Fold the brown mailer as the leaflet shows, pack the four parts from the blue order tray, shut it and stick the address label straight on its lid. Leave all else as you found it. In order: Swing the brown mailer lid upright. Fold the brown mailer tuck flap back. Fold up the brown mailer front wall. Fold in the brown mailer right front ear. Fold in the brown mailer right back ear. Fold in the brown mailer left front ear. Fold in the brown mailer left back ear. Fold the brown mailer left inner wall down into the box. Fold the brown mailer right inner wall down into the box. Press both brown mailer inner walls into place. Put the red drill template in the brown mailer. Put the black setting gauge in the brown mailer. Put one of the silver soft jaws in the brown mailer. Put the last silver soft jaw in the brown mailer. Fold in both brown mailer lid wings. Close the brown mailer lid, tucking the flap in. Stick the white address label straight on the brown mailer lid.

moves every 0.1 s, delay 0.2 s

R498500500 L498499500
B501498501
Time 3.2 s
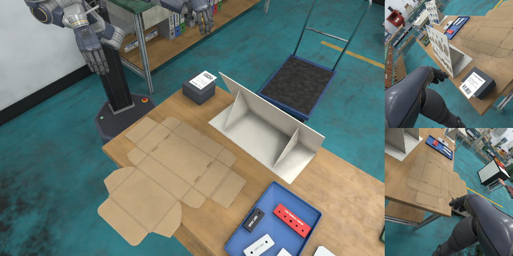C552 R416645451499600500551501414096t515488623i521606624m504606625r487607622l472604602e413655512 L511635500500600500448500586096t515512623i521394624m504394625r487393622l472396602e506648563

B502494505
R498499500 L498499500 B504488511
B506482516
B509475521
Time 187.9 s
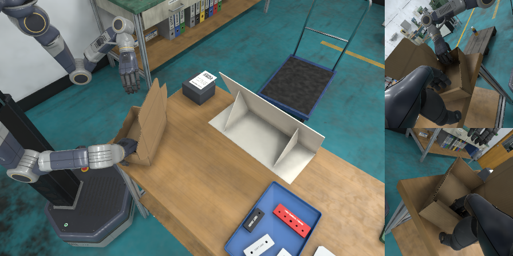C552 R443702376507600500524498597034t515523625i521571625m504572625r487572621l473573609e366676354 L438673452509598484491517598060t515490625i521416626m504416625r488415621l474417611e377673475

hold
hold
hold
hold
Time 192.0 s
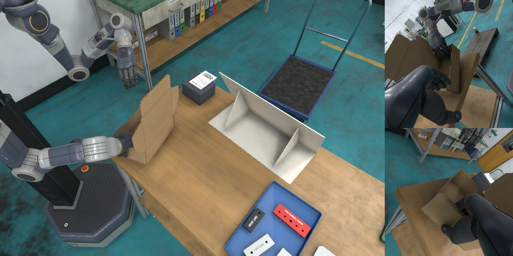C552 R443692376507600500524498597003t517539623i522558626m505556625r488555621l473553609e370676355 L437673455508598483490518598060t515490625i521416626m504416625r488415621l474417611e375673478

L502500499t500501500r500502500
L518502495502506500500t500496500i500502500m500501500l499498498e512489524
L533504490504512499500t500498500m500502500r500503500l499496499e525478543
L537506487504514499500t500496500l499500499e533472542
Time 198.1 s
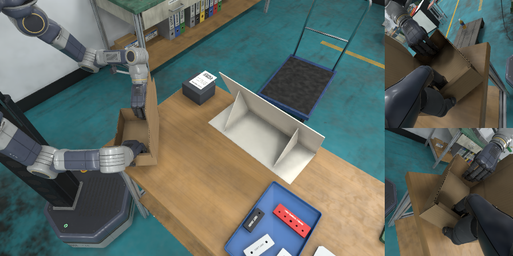C552 R450692367507600500500500600004t513536624i520554625m504556625r487557622l472557610e383673353 L451691423508600499501501600003t516462623i521444626m505444625r487446622l473447609e388666482

Rt504533484i499480489l501495499 B486448554
B485444558
B486444558
B487449555
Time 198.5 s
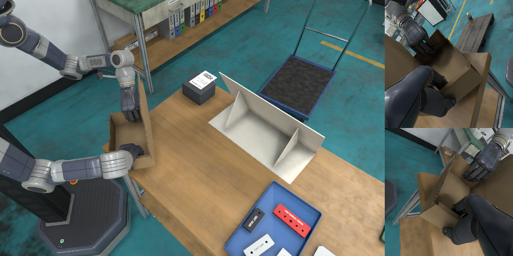C552 R448692361507600501485500599004t513536624i522553625m504555625r487557622l472557610e385673338 L440690416508600501486501599003t516462623i520444626m505444625r487446622l472447609e369666466

B489457547
B491467535
Rt504534484m500492496l501494498 Lt500469484r502507497 B495480521
B498492509
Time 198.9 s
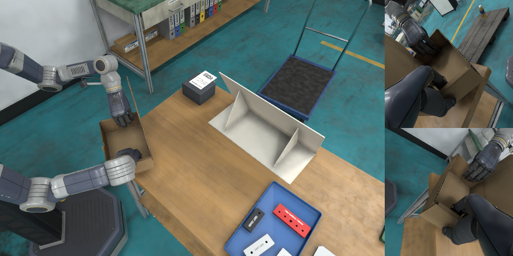C552 R448693357507600503470500596004t513536624i522553625m504555625r487557622l472557610e389673325 L432690410508600502471500596003t516462623i520444626m505444625r487446622l472447609e354666449

B502493508
B507483517
Rt505534483i497480490l502495499 B511471529
B514461539
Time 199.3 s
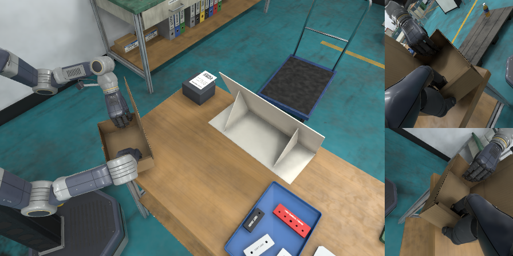C552 R450692358507600502466501594004t514536624i522553625m504555625r487556622l472556610e392673323 L432691412508600501467501595003t516462623i520444626m505444625r488446622l472447609e353666445

R502501492501502500500 B517453547
Ll502502499 B520447554
R500499500 B522443558
B523441560
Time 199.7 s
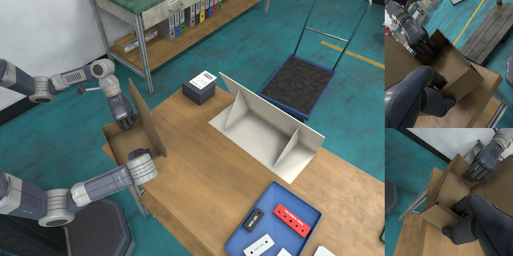C552 R463693356507600504454500589004t514536624i522554625m504555625r487556622l472556610e410673314 L437690406507600503455500589003t516462623i520444626m505444625r488446622l472447609e354666431

B524442560
B523444558
B520448553
Rt506534483l501494498 B517455546
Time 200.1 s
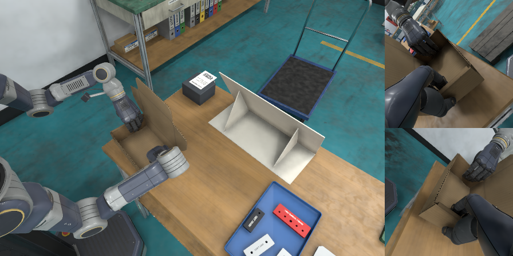C552 R479693359506600505438500579004t514536624i522554625m504555625r487556622l472557610e435673308 L445690404507600504439501579003t516462623i520444626m505444625r488446622l473447609e359666412

Lt499469485r500508496l501502499 B514463538
B510472528
B506483517
B502494507
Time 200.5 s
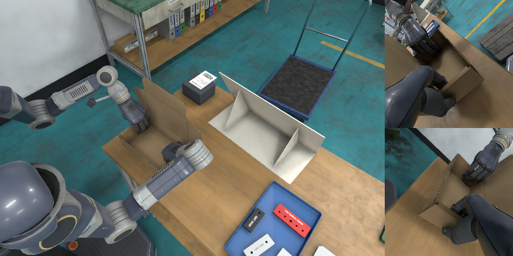C552 R490693362505600506429500570004t514536624i522554625m504555625r487556622l472556610e451673306 L451690403506600505430500571003t515462623i520444626m505444625r487446622l473447609e363666400

hold
hold
hold
hold
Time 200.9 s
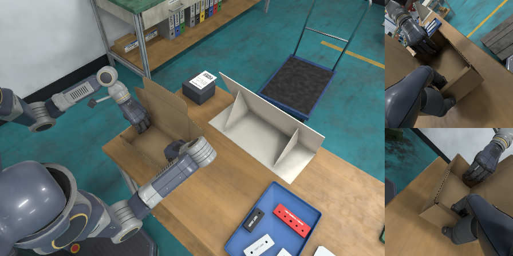C552 R490692363506600506428500569004t514536624i522554625m504555625r487556622l472556610e453673306 L450690403506600505429501570003t515462623i520444626m505444625r487446622l473447609e363666399

R501500499500500500500 L501500499r502508496l500501500
R500501499 L501501499
R500503499501502500500 L500503499
R500507498t507534483i498480490l502494498 L501506499501501500500
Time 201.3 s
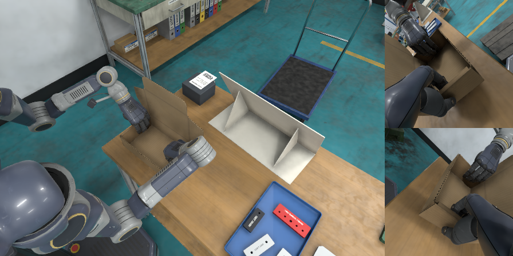C552 R490693363506600505427501569004t514536624i522554625m504555625r487556621l472555610e453673306 L451691403506600505429500570003t515463623i520444625m505444625r488446621l472447609e364666399

R501510498501502500500 L503508499
R503512498502502500500 L504510499501501500500
R503513498502503501500i500481491 L505512499501502500500
R502512498502503501500 L504512499
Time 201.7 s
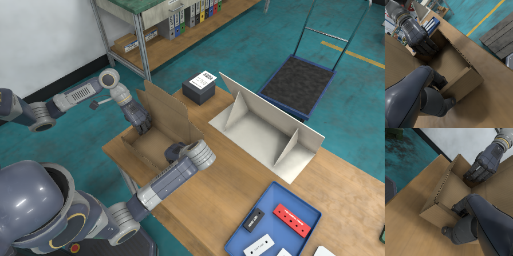C552 R491697363506600507428500570004t514536624i520553625m504555625r487556621l472555610e452674304 L452694403506600506430499572003t515463624i520444625m505445625r488446621l472447609e364666399

R502511498501503500500 L502510499501501499500
R502508498501503500500 L501507499
R501505498t508535483i501483492m501493497l502495498 L501504500501500500500
hold
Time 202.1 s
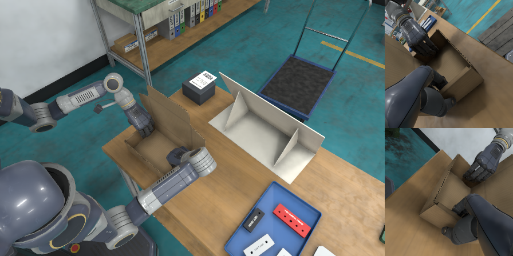C552 R492702362506599508430498571004t514535624i518553624m504555624r487556621l472555610e450674302 L454699403506600507432499573003t515463624i520444625m505445625r488446621l472447609e365667398

R500502498500501500500t505527489i499487494m501495498r500497499l501496499 Lt499476490i500515494m500507497r501505497
Rt500510497i494495498m500498499r500499500l499499500 Lt499492497i500505498m500503499r500502499
Rt497499500i493501500m499501500r500501500l498501500 Lt500501500i500499500m500499500r500499500l500499500
Rt499498500i497502500m499502500r500502500l499502500 Lt500502500i499498500m500498500r500498500l500498500
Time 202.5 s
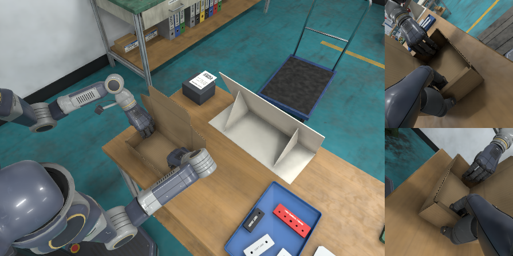C552 R492702362506599508430499572005t516535625i521554625m505555625r487556622l473556610e450674302 L454699403506600508432498573004t515463624i521444626m505444626r488446621l472447609e365667399

R501502499t499497500i499503500m499503500r500503500l499502500 Lt500503500i499497500m500497500r500497500l500498500
Rt500496500i499504500m500504500r500504500l499505500 Lt500504500i500496500m500496500r500496500l500495500
Rt500496500i500507500m500506500r500506500l500510500 Lt500505500i500495499m500495499r500493500l500490500
Rt500498500i501506500l501507499
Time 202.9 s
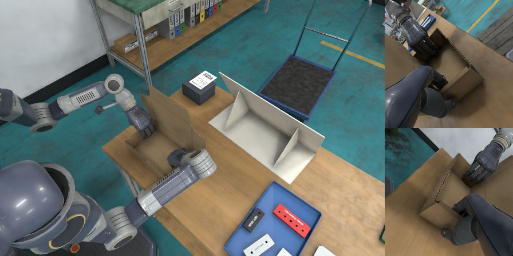C552 R492703362506599508431498572012t514532625i519557625m503559625r487559622l472559610e450674302 L454700403506600508432498573011t515467624i520440626m505441626r488442621l472444609e365667398

Ri502504500l501504499 Li501498500l500493500
Ll500497500
Rt501497499i501504500m500504500r500504500l500504500 Lt500505500i501495500m500494500r500494500l500494500
Rt501492499i501509500m500509500r500509500l500509500 Lt500509501i500492500m500491501r500491500l500491500
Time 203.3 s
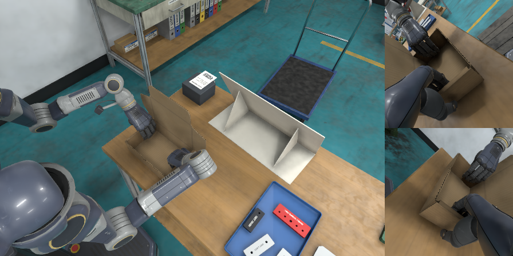C552 R492703362506599508431498572019t514529625i520563625m504563625r487564622l473566609e450674302 L454699403506600508432498573019t515470624i521436625m505437625r488436621l473434609e365667398

Rt501492500
hold
hold
hold
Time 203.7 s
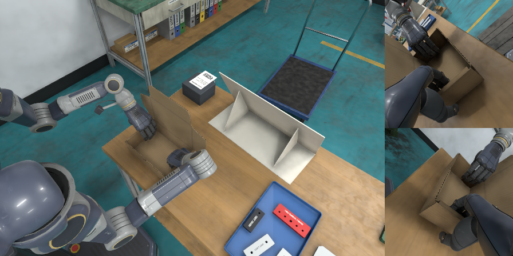C552 R492703362506599508431498572036t515521624i521572625m504572625r487573622l473575609e450674302 L454699403506600508432498573035t515479625i521428625m504428626r488428622l473425609e365667398

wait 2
R499477499t500498500i500503500m500503500r500502500l499502500 L499482499t500502500i500497500m500497500r500498500l500498500
R500456498t500496500i500504500m500504500r500504500l499504500 L499466499r500497500l500497500
R502459495t500495500i500505500m500505500r500505500l500504500 L495468499t500504500i500496500m500496500r500495500l500496500
R504472492500501501500t500497500l500503500 L491478499i500497500l500497500
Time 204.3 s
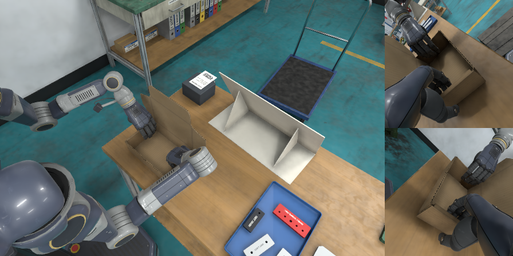C552 R492693362506599509431498572040t515519624i521574625m503575625r487575622l472577609e452674305 L454692403506599508431498573039t515480625i521426625m504426626r488426622l473424609e366665401

R506478491e518498495 L489482499r500498500
R507480489500503500500t500496500i500504500m501504500r500504500l500504500e524499482 L487482498500498499500t500503500i500498500m500498500r500498500l500498500
R511485483499509501500e517500482 L482480498498493498500
R515489480499514501500t500496500i500504500m500504500r500504500l500504500 L475479499497490497500t500503500i500497500m500497500r500497500l500497500
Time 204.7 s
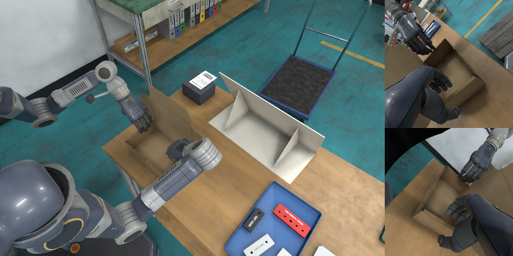C552 R495683358506599508433498574048t515516624i521578625m504578625r487579622l472581609e460673302 L449683403507599508431499572045t515483625i521423625m504423626r488422622l473421609e364665402

R517492479499515501500t500495500i500504500m500504500r500504500l500504500e505500491 L469480504497488496500r500498500
R518493479499516502500i500504500m500504500r500504500l500504500 L466482508497487497500t500503500i500497500m500497500r500497500l500497500
R520494480498516502500t500494500i500505500m500505500r500505500 L465484511496488497500e484506480
R521495480498516501500t500496500l500503500 L463486513496488497500t500503500i500497500m500497500r500497500l500497500
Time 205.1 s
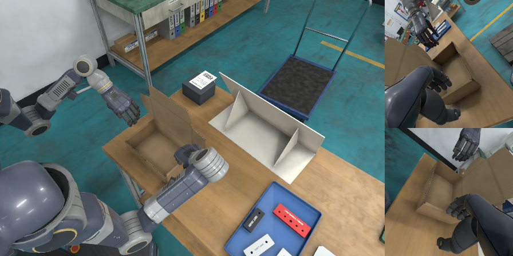C552 R502678349505600506451498587059t515510624i521584625m504584625r487584622l473586609e462673298 L437674405511599505419506558051t515486625i521420625m504420626r488419622l473417609e357669393

R523496480499516501500t500494500i500506500m500506500r500506500l500503500 L459488516497487497500
R523497480499516501500m500504500l501501500 L456490519497487497500t500503500i500497500m500497500r500497500l500497500
R522498480498516501500t500493500i500506500m500507500r500507500l500506498 L454492522496488496500e485501488
R522499481498516501500t500496500m500504500r500504500 L457495523497489497500r500499500l500499500e478497494
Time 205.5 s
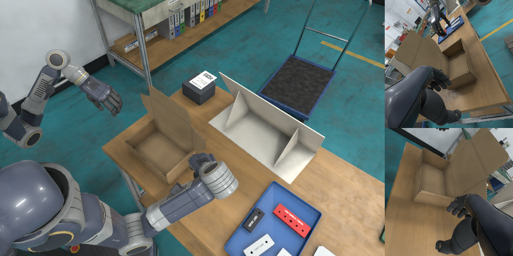C552 R512677340504600502474499597071t515504625i521590625m504590625r487590622l473590609e464672297 L419669412516599503410514541057t515489625i521417625m504417626r488416622l473414609e352672382

R521500483499516500500t500495500i500505500m500505500r500505500l499506498 L474498514498494499500
R521501484500516500500t500496500i500505500m500504500r500504500l500504498 L491500504
R522502484500516500500t500496500
R523503484500516500500t500496500i500503500m500504500r501503500l500504498
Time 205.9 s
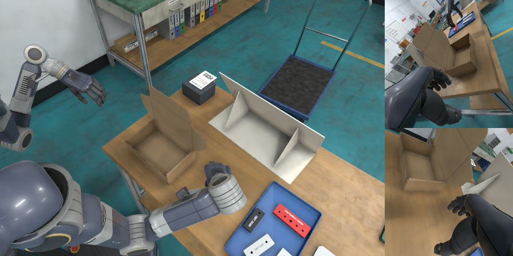C552 R521677332503600500499500600083t515498625i521596625m504596625r487597622l472596607e466672296 L408668419519598501407518531060t515491625i521416625m504416626r488415622l473413609e346671381

R524503484500516500500
R524503485500516500500t500497500i500503500m500504500r500504500l499505498
R524504486500516500500m500502500
R524506487500516501500t500497499i499503500m500503500r500504500l499503498
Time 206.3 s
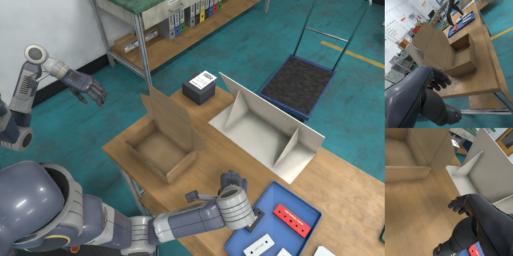C552 R532679325502600500524500597092t515493624i522600625m504600625r488600622l473599605e467671296 L408668419519598501407518531060t515491625i521416625m504416626r488415622l473413609e346671381

R524506488500516501500
R524507488500516500500t500497499i500502499m500503500r500503500l500503499
R525509488500516500500l501500500
R526510489500516500500t500497499i500503499m500503500r500503500l500501500
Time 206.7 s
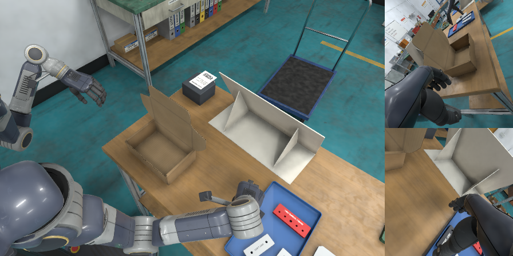C552 R543682319500600499547500588096t515491624i521603625m504603625r488604622l472602603e470670296 L408668419519598501407518531060t515491625i521416625m504416626r488415622l473413609e346671381

R526511490500516500500l500501500
R523511491500515500500m500502500l499502499
R513506494500509499500
R503501498
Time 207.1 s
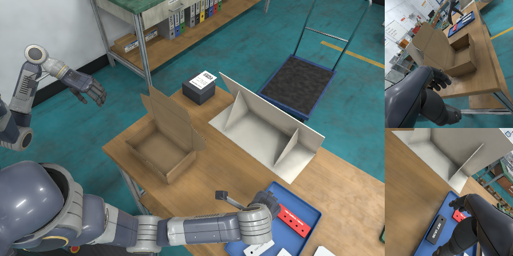C552 R555687315499600500567501574096t515488623i521605624m504606625r488607622l472603603e472669296 L408668419519598501407518531060t515491625i521416625m504416626r488415622l473413609e346671381

hold
hold
hold
hold
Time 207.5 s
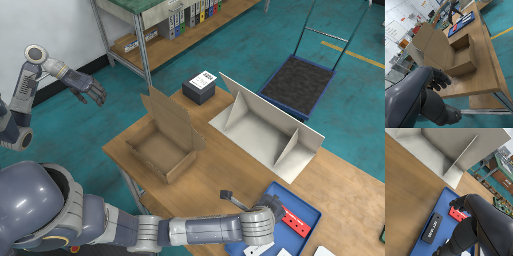C552 R556687314500600500569501573096t515488623i521606624m504606625r488607622l472603603e472669296 L408668419519598501407518531060t515491625i521416625m504416626r488415622l473413609e346671381

hold
R499499500
hold
hold
hold
hold
hold
hold
hold
R499500500
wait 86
R523501500t500504501i500496501m500496500r500495500l500498501
R546502501501501500500t501512503i500497501m500498500r500494500l500497502
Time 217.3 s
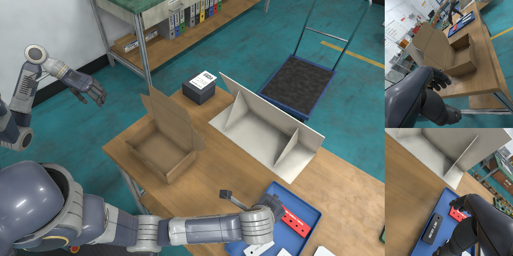C552 R555687315500600500568501573096t515488623i521606624m504606625r488607622l472603603e472669296 L408668419519598501407518531060t515491625i521416625m504416626r488415622l473413609e346671381

R551504502501502499500t500508502m500497500r500498499
R545506501500502499500t500507500i500494500m500491500r500494499l500496502
R537507501500502499500m500489500r500496500
R530507501501502498500t500506500i500492500m500488500r500492500l500494503
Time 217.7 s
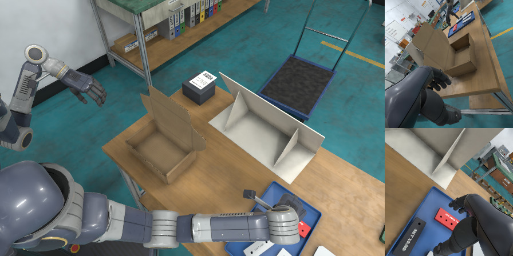C552 R576690315499600500570500572089t515497625i521601626m504601625r488601621l472599605e487660297 L408668419519598501407517531060t515491625i521416625m504416626r488415622l473413609e346671381

R522508501501502498500t500505500m500495500
R515510500500502498500t500506500i500495500m500495500r500495500l500496502
R507512500t500505500i500495500m500496500r500495500l500496501
R501515500i500495500m500496500r500495500l500496501
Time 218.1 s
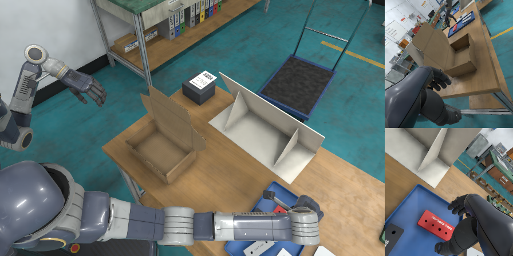C552 R587694316501600501572499570073t515504624i521593625m504590625r488593621l472593608e494654297 L408668419519598501407518531060t515491625i521416625m504416626r488415622l473413609e346671381

R499516500t500503500i500499500m500499500r500495500
R499516499t500509500i500496500m500498500
R499514499t500501500i500498500m500499500
R499510499l499502499
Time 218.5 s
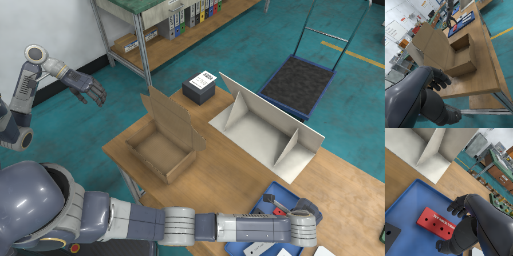C552 R587701316501600501572499569064t515509624i521589625m504587625r488588622l473586610e494655296 L408668419519598501407518531060t515491625i521416625m504416626r488415622l473413609e346671381

R499507500t500496500
R499504501
Rl500502499
R498503500501500500500
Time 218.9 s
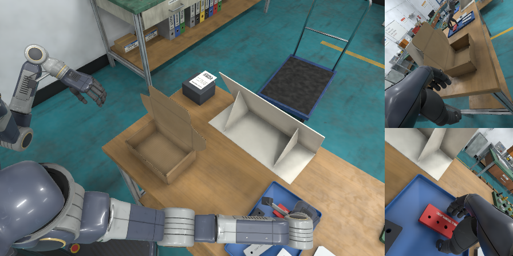C552 R587704316502600501572498569064t515508624i521587625m504586625r488587622l473584610e494655296 L408668419519598501407518531060t515491625i521416625m504416626r488415622l473413609e346671381

hold
Rl499503499
Rt501504500i500496500m500496500r500496500
Rt501505500i500495500m500495500r500495500
Ri500495500m500495500r500495500l499503498
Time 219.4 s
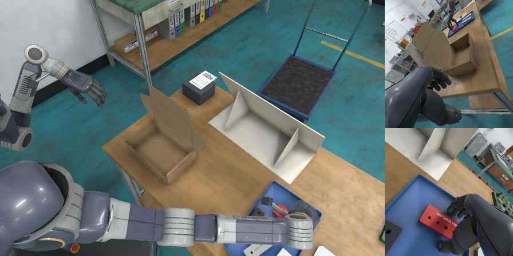C552 R587704316501600501572498569064t514507624i521587625m504586625r488587622l474583611e494655296 L408668419519598501407518531060t515491625i521416625m504416626r488415622l473413609e346671381

Rt501506500i500495500m500495500r500495500l499503498
Rm500497500l499503498
Rl499503498
Rt500506500l499508498
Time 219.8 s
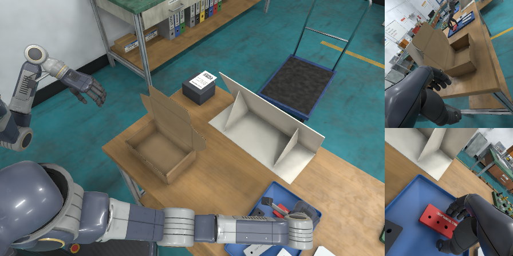C552 R587704316501600501572498569056t515509624i520580625m504579625r488580622l474583611e494655296 L408668419519598501407518531060t515491625i521416625m504416626r488415622l473413609e346671381

Rt500502500
Rt501507500i500497500m500498500
Rt501515499i500493499m500496499
Rt502523498i500489499m500494499l499500500
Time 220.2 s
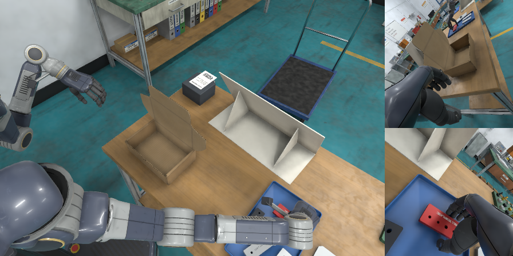C552 R587704316501600501572498569055t514509624i520579625m504579625r488579622l473589609e494655296 L408668419519598501407518531060t515491625i521416625m504416626r488415622l473413609e346671381

Rt501519498i500492499r500493500
Rt500498501i501502501m500501501r500496500l500497500
Rt501511499i500494499m500498500r500492500l500489500
Rt502526494i500486497m500493498l500483500
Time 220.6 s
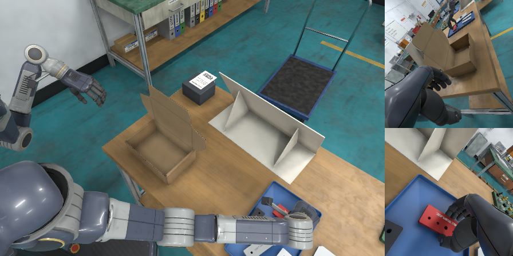C552 R587704316501600501572498569041t515519624i521574625m504575625r488576622l472590609e494655296 L408668419519598501407518531060t515491625i521416625m504416626r488415622l473413609e346671381

Rt503537487i499479494m500490497r500495499
Ri499481495r500495499
Rt503537487i499479494m500490497r500494499l500496500
hold
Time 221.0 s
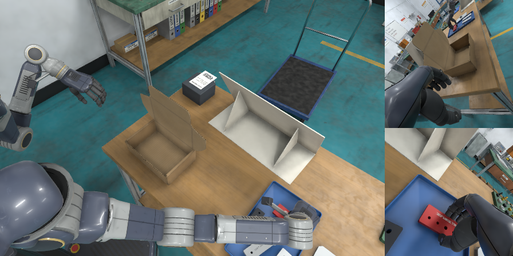C552 R587704316501600501572498569038t515520624i521573625m504574625r488573622l472573609e494655296 L408668419519598501407518531060t515491625i521416625m504416626r488415622l473413609e346671381

Rt503535488m501490498
Rt502533489i500480495m501491498
R498502500t501529491i500482496m501492498r501496499
R498499500t501528492i500484496m500493498
R498496500t501526493
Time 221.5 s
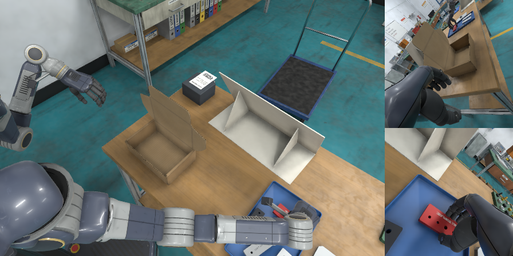C552 R587704316502600501572498569038t516520624i520573625m504573625r487573622l472570609e493655296 L408668419519598501407518531060t515491625i521416625m504416626r488415622l473413609e346671381

R498492500t500525494i500485497m500494499
R499489500t500524494r500497499
R499489500r500498500
R499490499t501523494m501493498
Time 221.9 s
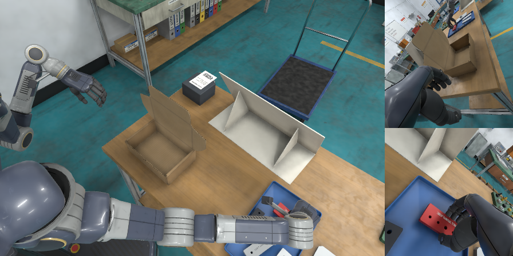C552 R587702316501600502572498569039t515520624i520574625m504574626r488571621l472570609e493655296 L408668419519598501407517531060t515491625i521416625m504416626r488415622l473413609e346671381

R499493499t501522495r500499500
Rt501523494
Rt501524494m500492498
hold
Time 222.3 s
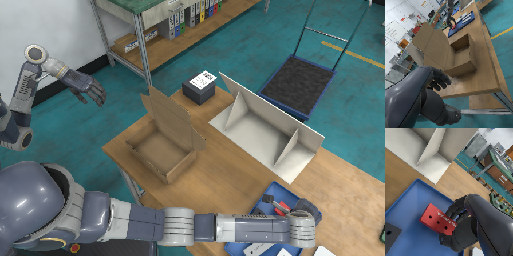C552 R587700316501600502572498569039t515520624i520574625m504574626r488571621l472570609e493655297 L408668419519598501407517531060t515491625i521416625m504416626r488415622l473413609e346671381

R498498500t502525493i500484496
R493492500
R487486500
R483485502
R480487504t502526493
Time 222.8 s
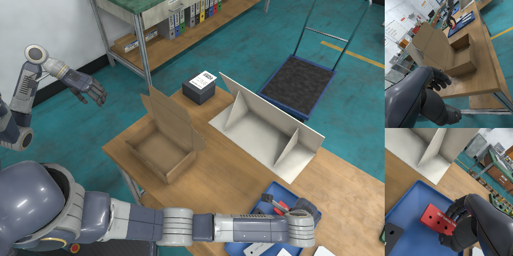C552 R585697316502600502572498569039t515520624i521573625m504574626r488571621l472570609e491657297 L408668419519598501407517531060t515491625i521416625m504416626r488415622l473413609e346671381

R476489505
R472491506500499500500
R467492509
R463492511500498501500
